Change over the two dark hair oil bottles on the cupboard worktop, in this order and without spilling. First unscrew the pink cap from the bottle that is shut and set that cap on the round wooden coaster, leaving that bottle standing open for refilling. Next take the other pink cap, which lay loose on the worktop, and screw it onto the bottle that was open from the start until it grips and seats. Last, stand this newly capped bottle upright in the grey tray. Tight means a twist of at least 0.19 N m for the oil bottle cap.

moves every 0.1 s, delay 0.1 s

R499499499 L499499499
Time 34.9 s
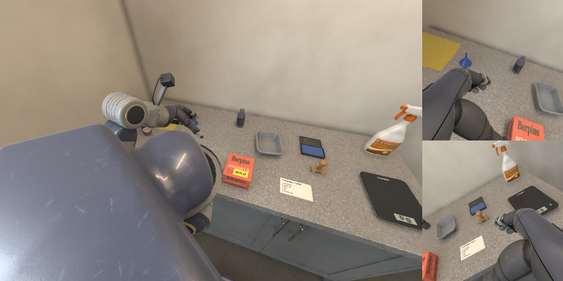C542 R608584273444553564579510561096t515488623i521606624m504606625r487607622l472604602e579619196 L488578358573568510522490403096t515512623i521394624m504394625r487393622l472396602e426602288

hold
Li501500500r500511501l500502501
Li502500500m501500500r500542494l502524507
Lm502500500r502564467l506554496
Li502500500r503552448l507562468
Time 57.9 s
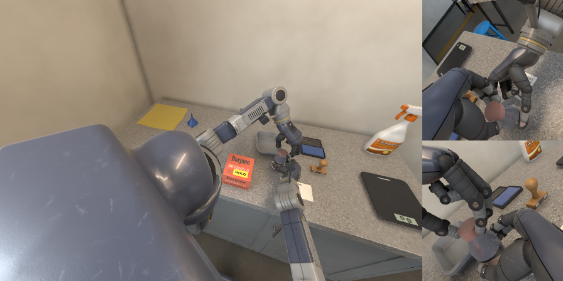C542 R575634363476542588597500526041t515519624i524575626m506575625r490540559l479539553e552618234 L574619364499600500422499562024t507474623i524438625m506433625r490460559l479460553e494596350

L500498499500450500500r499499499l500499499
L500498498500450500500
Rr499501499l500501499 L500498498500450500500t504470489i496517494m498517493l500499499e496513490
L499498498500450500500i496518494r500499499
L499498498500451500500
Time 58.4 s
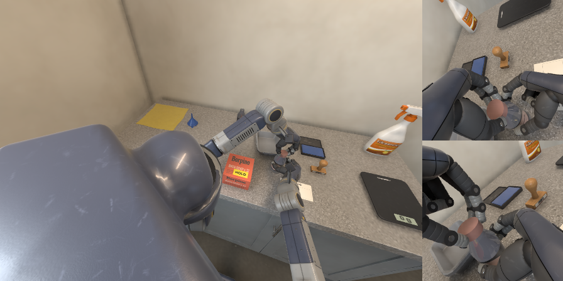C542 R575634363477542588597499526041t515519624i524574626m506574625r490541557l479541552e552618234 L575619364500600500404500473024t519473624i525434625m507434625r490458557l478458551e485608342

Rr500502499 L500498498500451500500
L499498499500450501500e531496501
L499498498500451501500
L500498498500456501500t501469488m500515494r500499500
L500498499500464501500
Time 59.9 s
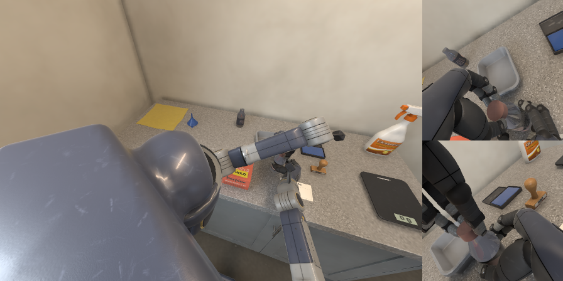C542 R575634363477542588597499526041t515519624i524574626m506574625r490543556l478541551e552618234 L575618364500600500498500400029t517476624i524433626m505433626r490457556l478458551e507607339

L500499498500503500500t499510500i500489500m500489500r500502503l500502504
L500499498500513500500t498509500i500491500m501491500r500503504l500501503e488500504
L499500498500526500500t498505500r500502506l501502506
L499499499500538500500
L499499499500546500500t499499500r500500503l500500503e466505502
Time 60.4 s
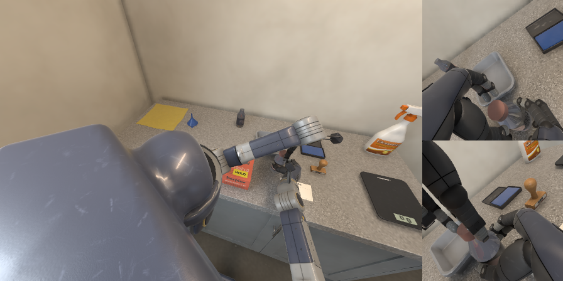C542 R575634363477542588597499525041t515519624i524574626m506574625r490543556l478541551e552618234 L575618364500600500477500403048t516486624i524422626m506423626r490460560l478460554e501608341

L499499499500549500500r500500502l500500502
L499499498500549500500t500499500r500500502l500500502
L499499498500549499500r500500502l501501502
L500499499500550499500r500500502e487489509
L500499499500550499500
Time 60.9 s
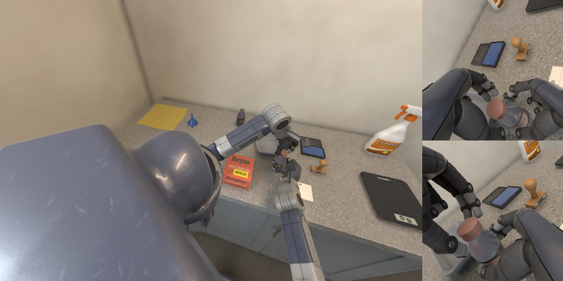C542 R575634363477542588597499525041t515519624i524574626m506574625r490543556l478541551e552618234 L574618364499600500409499459048t515485624i524422626m506423626r490460565l478461559e486608342

L499499499499549500500
L500499499499549500500
L500498499500549499500
L500499498500550499500
Rt502532491m500482494 L500499499500549500500
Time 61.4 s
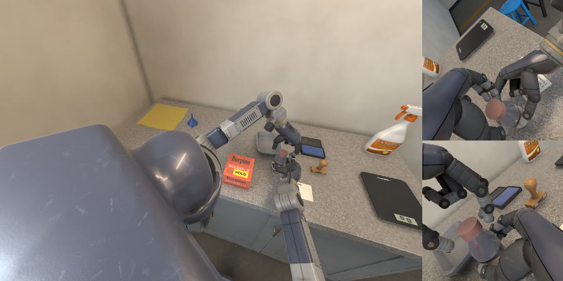C542 R575634363477542588597499525041t515519624i524574626m506574625r490543556l478541551e552618234 L574618364500600500413500550048t515485624i524422626m506423626r490460566l479461559e491598349

L501499499500543500500
L500499499500535500500e530473505
L499499498500520500500
hold
L499499499
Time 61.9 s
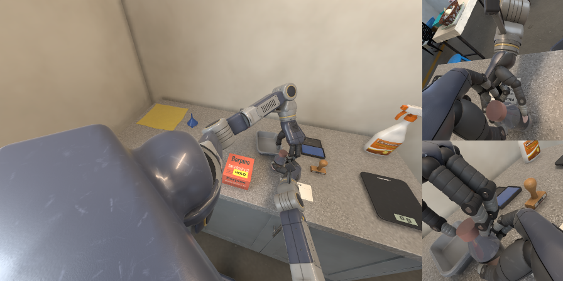C542 R575634363477542588597500525041t516518624i524573625m507574625r490543556l478541551e552618234 L574618364500600500466501594048t515485624i524422626m506423626r490460566l479461559e506585353

L499499499501500500500
Lt500496500i500505500m500505500
L500500499t500495500
Lt500495500i500506500m500505500
L499499499500499500500t500496500i500506500m500506500
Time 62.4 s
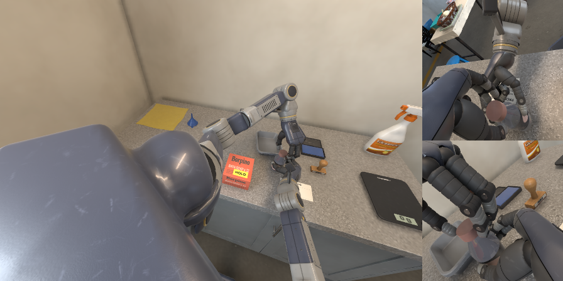C542 R575634363477542588597500525041t516518624i524573625m507574625r490543556l478541551e552618234 L574618364500600500467500594041t515482624i524426626m506426626r490460566l479461559e506585353

L499499499t500496500i500506500m500505500
Lt500496500i500506500m500506500
L500500498t500496500i500506500m500501500
L500500498500499500500t500496500i499501500
L499500499500497500500t500499499i499502499m500502499
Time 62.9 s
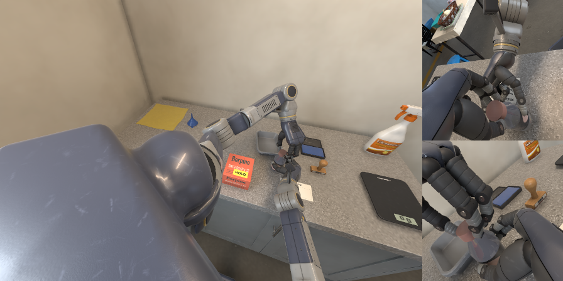C542 R575634363477542588597500525041t516518624i524574625m507574625r490543556l478541551e552618234 L574619364500600500466500594029t515476625i524433626m506432626r490460566l479461559e506585353

L499499500500487500500t500491498i499506498m500507498r500500499l500500499
L500499499500474500500t501482495i499511497m500511496r500500497l500500497
L500499499501462500500t502476493i498514496m500514495l501500497
L500499499501454500500t503479494i498511497m500511496r500500497e466526492
L499499498500451500500t503482495i498509497m499510496r500500497l501499497
